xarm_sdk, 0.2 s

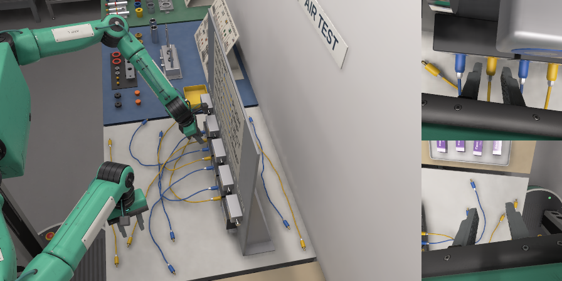R 433 -349 333, 5 -16 -99, -97 -25 0, 40. L 718 169 80, 42 -3 -91, -7 -100 0, 29. Base. Camera 540 -935 1355, 13 64 -76, 98 -19 0
right.set_servo_cartesian([433.3, -348.9, 333.2, -179.7, -9.8, -75.4])
right.set_gripper_position(312)
left.set_servo_cartesian([718.0, 168.6, 79.8, 179.9, -25.0, -4.2])
left.set_gripper_position(220)
base.move(0.0, 0.0, 0.0)

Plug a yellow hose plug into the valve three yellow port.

right.set_servo_cartesian([433.0, -348.8, 333.4, -179.7, -9.9, -75.4])
left.set_servo_cartesian([694.7, 171.4, 102.8, 179.9, -25.0, -3.9])
